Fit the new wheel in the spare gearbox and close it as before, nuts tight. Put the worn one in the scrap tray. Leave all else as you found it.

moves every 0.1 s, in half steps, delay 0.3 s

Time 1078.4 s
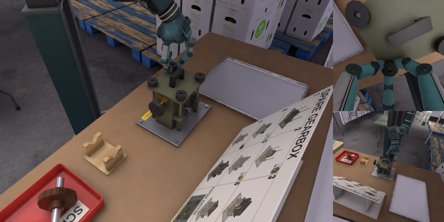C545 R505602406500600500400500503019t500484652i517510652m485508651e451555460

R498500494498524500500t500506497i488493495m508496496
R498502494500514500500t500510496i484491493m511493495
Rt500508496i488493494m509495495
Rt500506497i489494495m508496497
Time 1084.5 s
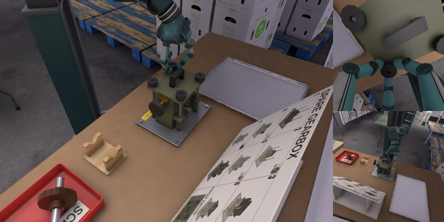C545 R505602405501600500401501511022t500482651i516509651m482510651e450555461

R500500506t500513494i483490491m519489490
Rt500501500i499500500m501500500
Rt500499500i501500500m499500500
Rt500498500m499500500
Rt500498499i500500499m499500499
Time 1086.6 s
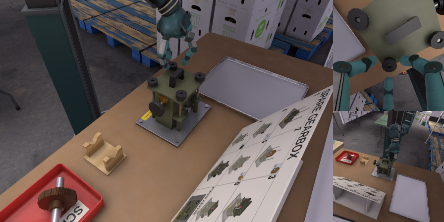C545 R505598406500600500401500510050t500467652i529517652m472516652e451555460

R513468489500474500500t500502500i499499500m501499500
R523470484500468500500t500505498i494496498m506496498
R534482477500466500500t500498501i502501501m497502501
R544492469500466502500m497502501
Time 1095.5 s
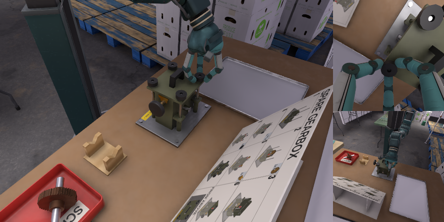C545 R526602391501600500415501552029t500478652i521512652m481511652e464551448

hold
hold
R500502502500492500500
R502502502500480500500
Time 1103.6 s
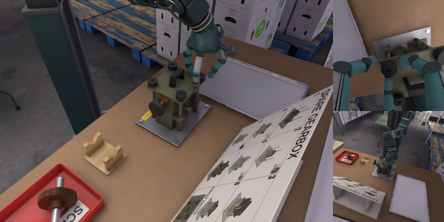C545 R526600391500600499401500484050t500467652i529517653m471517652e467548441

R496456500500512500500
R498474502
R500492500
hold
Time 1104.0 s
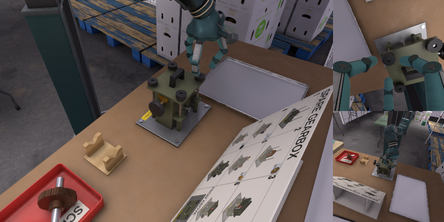C545 R525590392500600499400500492050t500467652i529517653m471517653e467548441

hold
R486470501500516500500t500497500i503502500m497501500
R472442502500530500500t500492500i507504500m493504500
R460436503500534500500t500487500i512507500m488507500
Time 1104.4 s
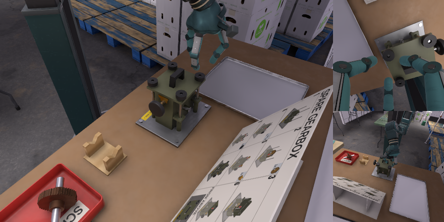C545 R525588392500600500400500493050t500467652i529517653m471517652e467548441

R454440502500532502500t500484500i515508500m485509500
R450444504500532502500t500482500i516509500m484509500
R448450504500530500500t500482500i516509500m484509500
R444452504500530500500t500482500i516509500m484509500
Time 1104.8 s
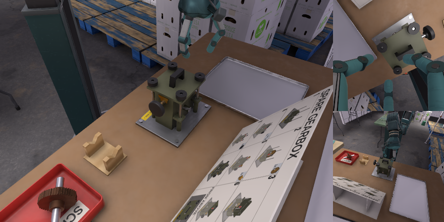C545 R517575393500600500402501517074t500454652i539523653m461523653e464549442

R446454506502528502500t500482500i516509500m484509500
R466472505502516502500t500485500i516509499m484509499
Rt500484499i514508499m486508499
R500500500500500502500
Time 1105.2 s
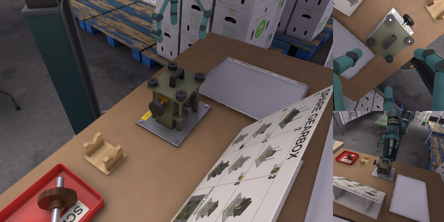C545 R505564394501600500408501539119t500431653i559534653m441534653e461550443

Rt500494500i505503500m495503500
hold
hold
hold
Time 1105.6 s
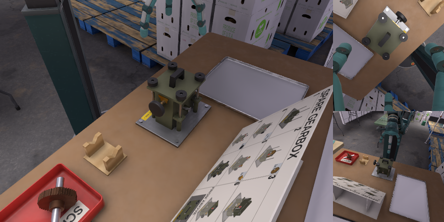C545 R503563394500600500409500541148t500415652i573542652m427542652e461550442

hold
hold
hold
hold
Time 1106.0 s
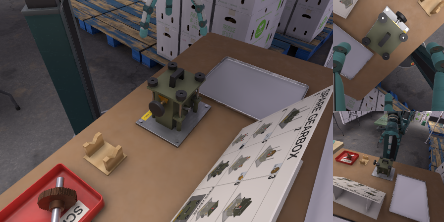C545 R503563394500600500409500541148t500415653i573542653m427542652e461550442

hold
hold
hold
hold
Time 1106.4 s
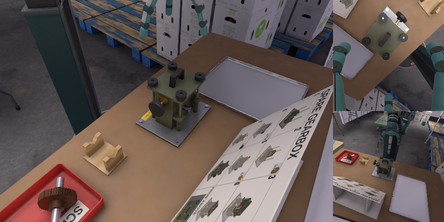C545 R503563394500600500409500541148t500415653i573542653m427542653e461550442

hold
hold
hold
hold
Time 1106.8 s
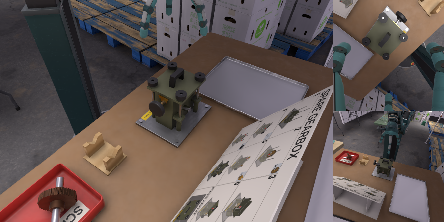C545 R503563394500600500409500541148t500415653i573542653m427542653e461550442

done
